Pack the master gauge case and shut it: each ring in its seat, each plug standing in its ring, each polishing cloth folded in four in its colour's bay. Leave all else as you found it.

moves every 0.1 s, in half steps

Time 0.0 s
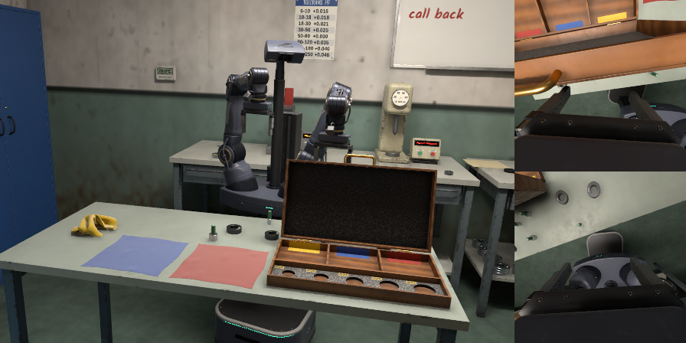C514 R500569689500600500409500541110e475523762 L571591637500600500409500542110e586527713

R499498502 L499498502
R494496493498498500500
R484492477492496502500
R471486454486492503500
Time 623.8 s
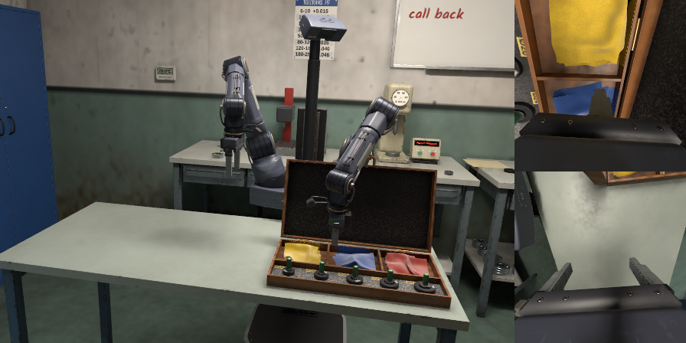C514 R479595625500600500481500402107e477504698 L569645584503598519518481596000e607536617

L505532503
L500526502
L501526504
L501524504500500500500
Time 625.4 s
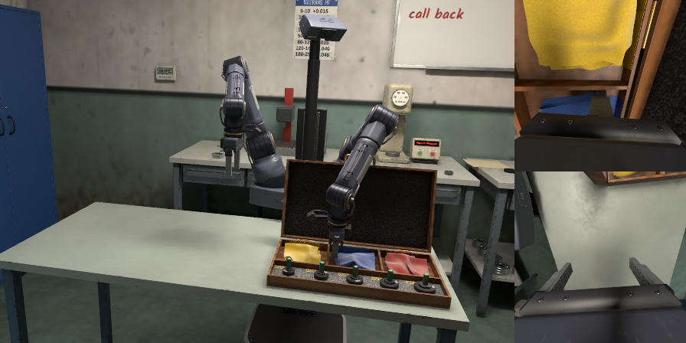C514 R479595625500600500481500402107e477504698 L570655587504598521518478596000e606542614

L502502516504500499500
L504502516504500499500
L505502511
hold
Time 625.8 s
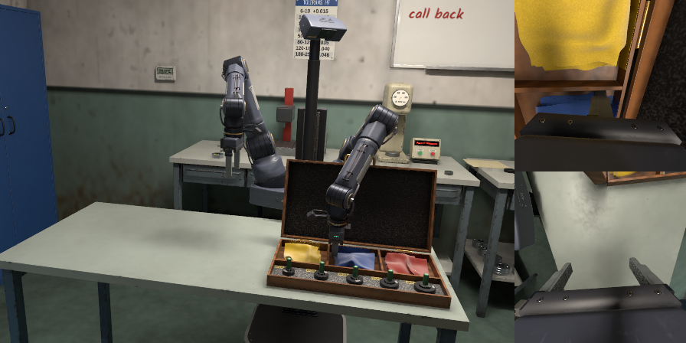C514 R479595625500600500481500402107e477504698 L570655589504597523518476595000e606542614

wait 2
L503498503
L502492501
L502482500
L500472500
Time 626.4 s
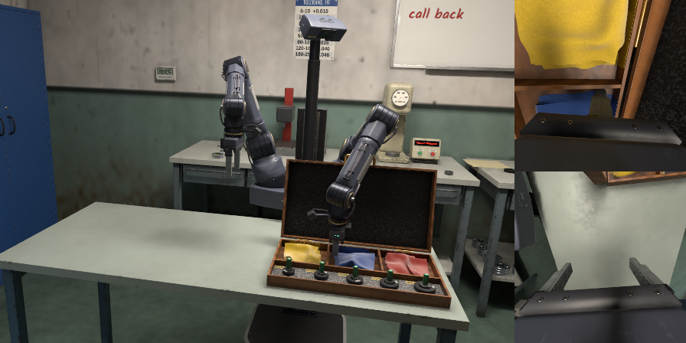C514 R479595625500600500481500402107e477504698 L571654589504597524518476595000e606541614

L500472500
L498474499
L498474499
L497470497500500500514
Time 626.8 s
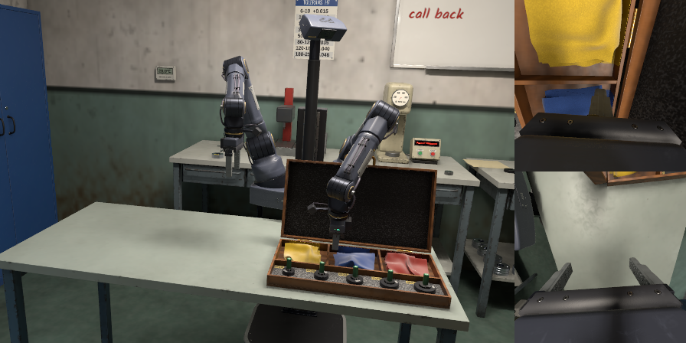C514 R479595625500600500481500402107e477504698 L570648588504597524518476595000e607538616

L499460494498500500507
L498448490496500501513
L498436490492500502500
L496430491492500502510
